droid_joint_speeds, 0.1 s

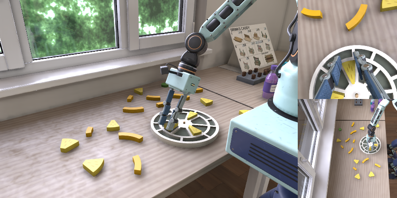R joints -126 -58 -127 125 -46 26 -61, 404 63 57, 0 42 -91, 100 0 -1, 32. Torso joints 353. Base. Camera -126 521 466, 74 -53 -42, -58 -81 0

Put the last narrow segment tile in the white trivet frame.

[-0.05, 0.06, -0.08, 0.06, -0.08, -0.15, 0.07, 0.80, 0.000, 0.000, 0.000, 0.00]
